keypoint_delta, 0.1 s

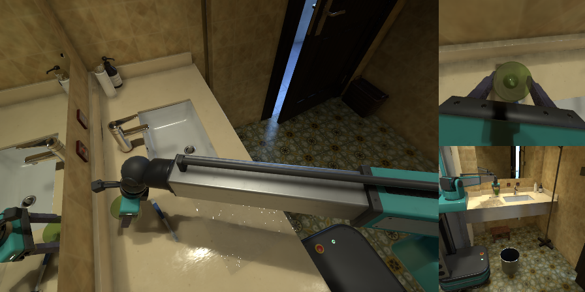R -308 679 235, -41 91 -5, -12 0 99, 84. Camera 1523, 0 80 60, 100 0 0

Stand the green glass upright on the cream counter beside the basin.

R500505500499500509501500490
